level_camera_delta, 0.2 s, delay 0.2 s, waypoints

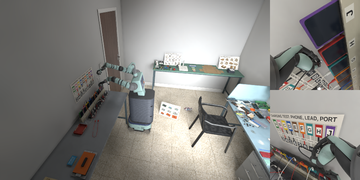R -576 945 1849, -9 70 -71, -99 0 13, 0, tips 15 32 90, 17 42 91, 5 37 54. L -611 1189 1909, -31 31 -90, 94 -2 -34, 0, tips 13 -33 104, 19 -46 105, 3 -46 105. Base. Camera 2147, -1 55 83, 100 1 0

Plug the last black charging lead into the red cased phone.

R500500501500500500501t500503499i500496498m500500500 L500507501501500502499t503472485i497518491m501512494 B500500500
